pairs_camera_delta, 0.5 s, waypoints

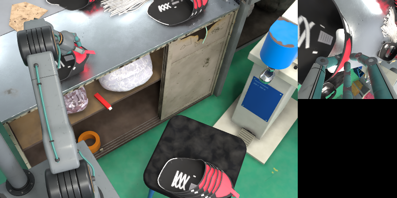R -290 -209 1616, 37 10 92, 82 -50 -27, 14, tips 0 -14 146, 13 7 147, -14 8 147. Camera 2103, 3 -54 -84

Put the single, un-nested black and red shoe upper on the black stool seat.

position x=+0 y=+0 z=+0 rotation rx=-0.1 ry=+0.0 rz=+0.0 grip=-14 thumb thumb_x=+0 thumb_y=+9 thumb_z=+1 index index_x=-9 index_y=-5 index_z=+0 middle middle_x=+8 middle_y=-5 middle_z=+0
